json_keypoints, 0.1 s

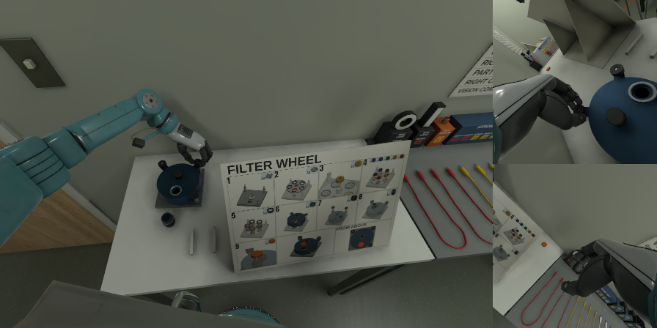R 468 -438 343, 0 0 -100, 92 39 0, 34, tips 15 22 125, 24 72 125, 6 71 125. L 526 245 70, 0 -1 -100, -7 100 -1, 17, tips 15 -31 124, 24 -63 125, 6 -63 125. Base. Head 10 52. Camera 121 14 620, 60 11 -79, 18 -98 0
{"right": {"points": [467.4, -438.4, 463.3, 442.5, -448.7, 343.2, 492.7, -427.6, 343.4], "thumb": [15.2, 22.0, 124.6], "index": [24.2, 71.7, 125.5], "middle": [6.1, 71.2, 125.2]}, "left": {"points": [525.2, 245.9, 190.0, 524.4, 263.6, 69.9, 527.0, 226.6, 70.1], "thumb": [15.0, -30.7, 124.2], "index": [24.0, -62.8, 125.1], "middle": [6.4, -62.7, 125.2]}, "base": [0.0, 0.0, 0.000], "head": [0.181, 0.909]}

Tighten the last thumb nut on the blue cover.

{"right": {"points": [467.3, -438.7, 463.1, 442.4, -448.9, 343.1, 492.7, -427.8, 343.2], "thumb": [15.4, 22.1, 124.3], "index": [23.8, 71.6, 125.2], "middle": [6.2, 71.0, 125.2]}, "left": {"points": [526.4, 244.2, 190.0, 524.9, 255.4, 70.0, 526.6, 233.1, 70.0], "thumb": [15.0, -38.7, 122.1], "index": [23.0, -58.9, 124.1], "middle": [6.4, -58.7, 124.2]}, "base": [0.1, -0.2, 0.000]}
